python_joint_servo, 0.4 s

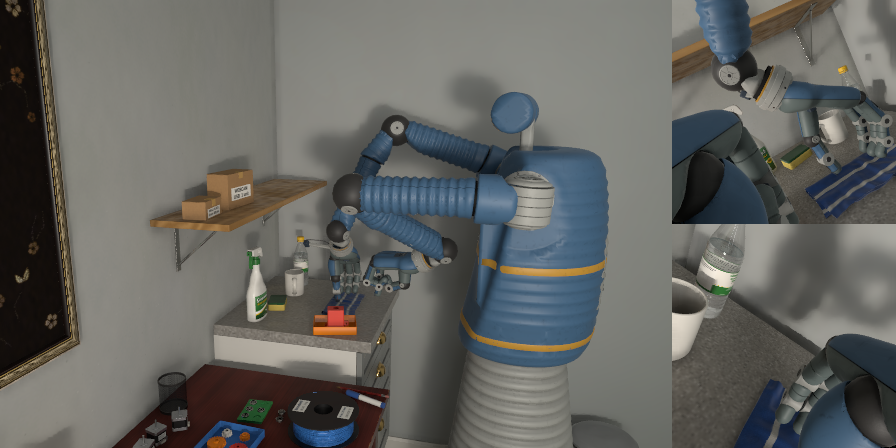R joints 115 -6 16 90 117 57 -26, 659 -259 924, 0 0 -100, 1 -100 0, 62, tips 26 31 198, 37 119 200, 7 119 200, -22 120 194. L joints 94 3 52 134 15 100 -41, 473 -77 1002, 37 -19 -91, -91 12 -40, 0, tips 36 -69 129, 32 -76 198, 11 -70 120, -18 -65 107. Torso joints 408. Camera 128 1709 1637, 26 -94 -21, -96 -27 0
right.servo_j([2.005, -0.108, 0.279, 1.575, 2.049, 0.995, -0.462])
right.gripper.move(0.062)
right.move_thumb(0.026, 0.031, 0.198)
right.move_index(0.037, 0.119, 0.200)
right.move_middle(0.007, 0.119, 0.200)
right.move_ring(-0.022, 0.120, 0.194)
left.servo_j([1.634, 0.057, 0.908, 2.337, 0.258, 1.739, -0.717])
left.gripper.move(0.000)
left.move_thumb(0.036, -0.069, 0.129)
left.move_index(0.032, -0.076, 0.198)
left.move_middle(0.011, -0.070, 0.120)
left.move_ring(-0.018, -0.065, 0.107)
torso.move(0.408)

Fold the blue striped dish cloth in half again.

right.servo_j([1.993, -0.116, 0.270, 1.566, 2.060, 0.983, -0.456])
right.move_thumb(0.026, 0.030, 0.199)
right.move_middle(0.007, 0.118, 0.200)
left.servo_j([1.634, 0.057, 0.907, 2.337, 0.256, 1.739, -0.716])
left.move_thumb(0.037, -0.070, 0.128)
left.move_index(0.031, -0.077, 0.198)
left.move_middle(0.010, -0.070, 0.119)
left.move_ring(-0.019, -0.064, 0.107)
